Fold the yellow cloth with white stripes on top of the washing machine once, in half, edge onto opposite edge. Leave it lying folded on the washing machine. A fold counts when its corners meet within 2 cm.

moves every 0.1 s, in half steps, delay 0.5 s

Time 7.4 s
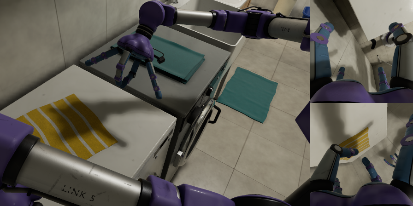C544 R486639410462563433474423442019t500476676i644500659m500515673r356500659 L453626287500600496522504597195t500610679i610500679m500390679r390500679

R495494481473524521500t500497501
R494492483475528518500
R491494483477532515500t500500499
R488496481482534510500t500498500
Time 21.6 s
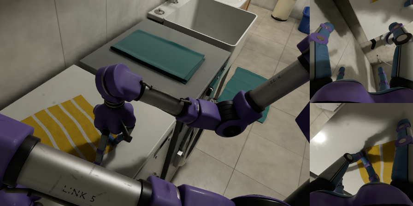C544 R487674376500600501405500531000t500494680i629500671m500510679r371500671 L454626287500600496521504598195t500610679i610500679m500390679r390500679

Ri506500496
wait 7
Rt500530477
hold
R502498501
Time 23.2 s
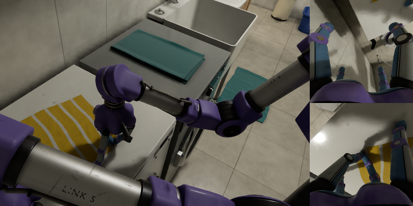C544 R487674376500600500405500531000t500496678i624500674m506507677r376500674 L454626287500600496521504598195t500610679i610500679m500390679r390500679

R555482498496500511500
R552488498497500510500
R542492499496500507500
R523496500t500527477m494461466
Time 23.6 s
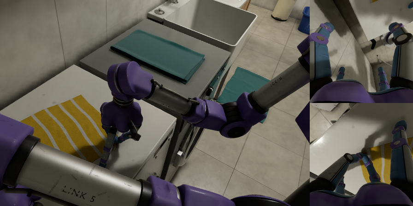C544 R493671375492600498405493531000t500496678i624500674m506507677r376500674 L454626287500600496521503598195t500610679i610500679m500390679r390500679

Rt500522482i501500500m494468474r499500500
Rt500516487i498500501m494476482r502500501
Rt500510492i496500502m494485489r504500502
R500500500500500500500t500504496i495500503m497494496r505500503
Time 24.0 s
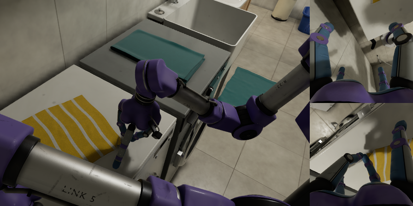C544 R504667375483599496406486532000t500496678i624500674m506507677r376500674 L454626287500600496521503598195t500610679i610500679m500390679r390500679

R479494508502498501500t500501497i501500500m497498497r499500500
R446486521506494501500t500489500i510500493m497511501r490500493
R418484528509492501500t500481500i522500484m497524503r478500484
R409492528509492501500t500476502m497526504
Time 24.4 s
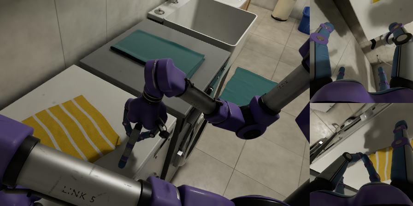C544 R506667375483598495406485532000t500494678i622500675m506506677r378500675 L454626287500600496521504598195t500610679i610500679m500390679r390500679

R411504529511492502500i517500487m497518502r483500487
R417512530511490504500t500493501m498507501
R429520526510492503500i506500495r494500495
R447526520t500501500i504500497m499499500r496500497
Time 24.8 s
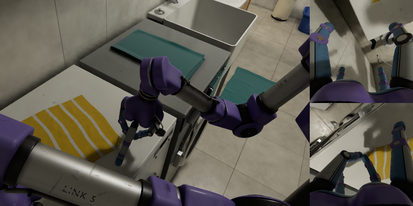C544 R498665378483598497406484529004t500487677i623500675m504511676r377500675 L453626287500600496521504598195t500610679i610500679m500390679r390500679

R468530511
R485526505t500501500i505500496r495500496
R496520502t500501500i505500495m500499500r495500495
R500514500t500501500m500499500
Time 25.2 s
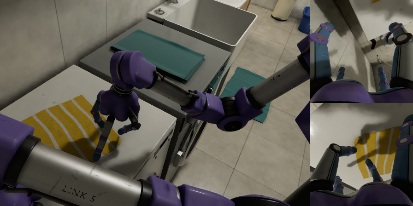C544 R482666383483599502404483522045t500467679i638500664m501532679r362500664 L454626287500600496521504598195t500610679i610500679m500390679r390500679

R506506501i504500496m500499500r496500496
R516502500t500500501i503500497m500499500r497500497
R530502501501498503500i503500497m500499500r497500497
R543502502
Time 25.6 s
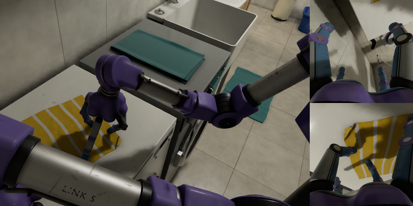C544 R474672386483598504404482520044t500469679i643500661m500532679r357500660 L454626287500600496521504598195t500610679i610500679m500390679r390500679

R555502505499498502500i503500497r497500497
R564502505500498500500i503500497r497500497
R570502504500498500500i503500497r497500497
R572502503500498500500t500497501i506500494r494500495
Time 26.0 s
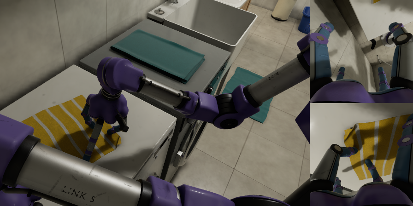C544 R476673386482598504404481520040t500471678i642500661m500531679r358500661 L454626287500600496521504598195t500610679i610500679m500390679r390500679

R571502505500496500500
R571502505500496500500t500497501r493500493
R567502505t500497501r497500497
R560502505500498500500r498500498
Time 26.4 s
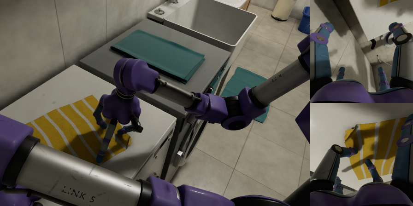C544 R488673387480598504404480519039t500472679i639500663m500530679r360500663 L454626287500600496521503598195t500610679i610500679m500390679r390500679

R546502504t500497501
R534502501r496500496
R521494501
R511478502
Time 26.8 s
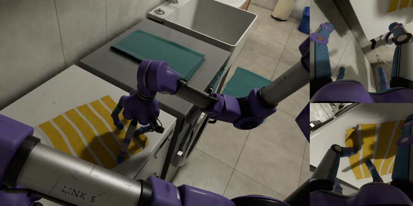C544 R503673388478598503404478517039t500471679i640500663m500530679r356500659 L454626287500600496521503598195t500610679i610500679m500390679r390500679

R514466492500496504500t500499500r497500497
R530464481503490511500t500501500r497500497
R547474467505488515500t500502500
R554488460505490515500
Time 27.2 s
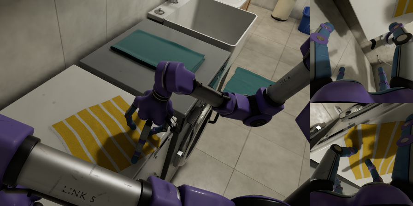C544 R512672388478597503404478516040t500470679i640500663m500530679r357500660 L454626287500600496521503598195t500610679i610500679m500390679r390500679

R553498457504490514500r497500497
R550506462504490514500
R543514470504490514500
R529512482504494509500r497500497
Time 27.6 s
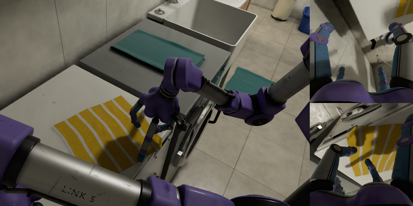C544 R517666386473596504405472511042t500469679i640500663m500530679r358500661 L454626287500600496521504598195t500610679i610500679m500390679r390500679

hold
Rr497500497
Rr494500495
hold
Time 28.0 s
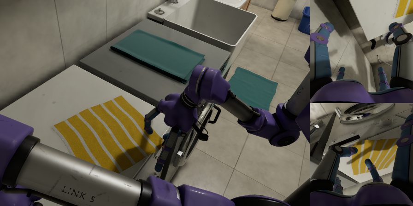C544 R526665378464593503407464504040t500470679i640500663m500530679r359500662 L454626287501600496521503598195t500610679i610500679m500390679r390500679

R497508501499500502500t500495500m500505500r495500496
R489522503499500506500r497500497
R485536505501500510500
R488544505501500510500
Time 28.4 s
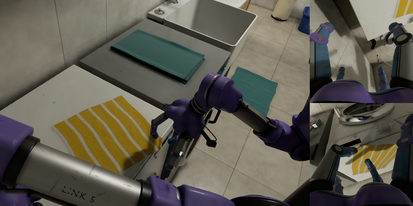C544 R530667376460591504408460501040t500470679i640500663m500530679r361500663 L453626287500600496521504598195t500610679i610500679m500390679r390500679

R490542501500500507500
R487530502
R484518500
R480506502
